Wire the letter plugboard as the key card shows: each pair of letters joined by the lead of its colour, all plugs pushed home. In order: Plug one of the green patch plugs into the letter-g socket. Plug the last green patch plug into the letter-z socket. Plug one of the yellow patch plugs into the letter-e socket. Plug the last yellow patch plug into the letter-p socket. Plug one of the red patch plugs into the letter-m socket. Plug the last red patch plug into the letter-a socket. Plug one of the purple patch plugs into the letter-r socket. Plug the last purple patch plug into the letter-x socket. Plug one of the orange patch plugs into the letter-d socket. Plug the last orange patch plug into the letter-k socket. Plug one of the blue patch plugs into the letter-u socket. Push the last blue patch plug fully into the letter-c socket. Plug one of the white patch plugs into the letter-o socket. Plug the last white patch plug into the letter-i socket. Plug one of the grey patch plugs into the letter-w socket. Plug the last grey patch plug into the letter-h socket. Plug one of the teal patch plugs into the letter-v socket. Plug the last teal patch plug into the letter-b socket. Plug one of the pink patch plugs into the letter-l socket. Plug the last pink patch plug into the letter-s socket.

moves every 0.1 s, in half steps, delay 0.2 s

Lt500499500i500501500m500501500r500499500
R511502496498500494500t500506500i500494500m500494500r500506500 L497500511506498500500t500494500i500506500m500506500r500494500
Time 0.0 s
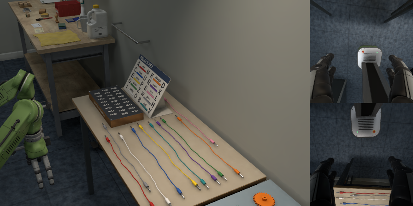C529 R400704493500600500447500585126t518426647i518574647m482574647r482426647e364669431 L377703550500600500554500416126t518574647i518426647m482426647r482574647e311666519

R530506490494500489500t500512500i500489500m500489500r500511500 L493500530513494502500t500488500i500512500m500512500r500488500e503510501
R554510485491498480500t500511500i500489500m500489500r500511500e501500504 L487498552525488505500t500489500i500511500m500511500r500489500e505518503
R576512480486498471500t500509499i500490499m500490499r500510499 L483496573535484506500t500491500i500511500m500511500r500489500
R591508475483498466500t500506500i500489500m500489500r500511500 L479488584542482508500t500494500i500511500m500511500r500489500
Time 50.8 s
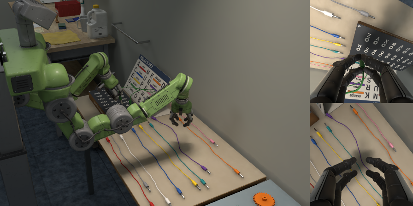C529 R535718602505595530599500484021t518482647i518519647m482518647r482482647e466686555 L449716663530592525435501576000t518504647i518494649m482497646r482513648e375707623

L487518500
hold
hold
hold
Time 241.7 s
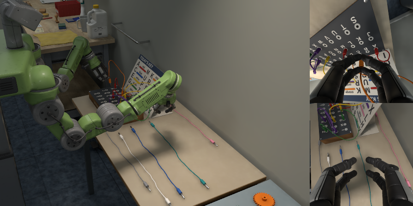C529 R513712622488585552597500522021t518482646i518518647m482518647r482481646e456684556 L428721731552586497505500600000t518504647i518494647m482492647r482507646e374698666

L501496497
hold
hold
hold
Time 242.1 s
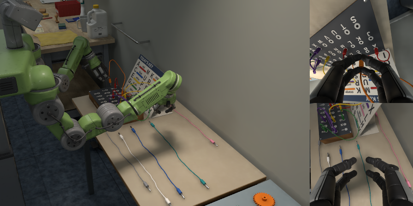C529 R513712622488585552597500522021t518482646i518518647m482518647r482481646e456684556 L429721731552586497505500600000t518504647i518494647m482492647r482507646e374698666

Lt500505499i500496500m500516492r500487494
hold
Lt500507500
Lt500507501i500496500
Li500496499
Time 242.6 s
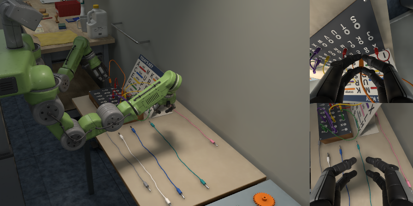C529 R513712622488585552597500522021t518482646i518518647m482518647r482481646e456684556 L429721731552586497505500600004t518511646i518491647m482492647r482508647e374698666

Lr500489495
hold
hold
hold
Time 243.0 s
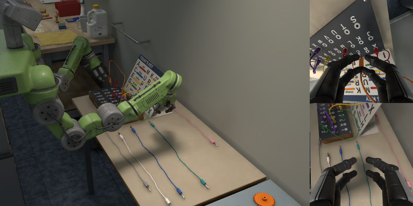C529 R513712622488585552597500522021t518482646i518518647m482518647r482481646e456684556 L429721731552586497505500600011t518515647i518487646m482492647r482508647e374698666

hold
hold
L494510495502500506500
L489522493504500511500
L489526493504500513500
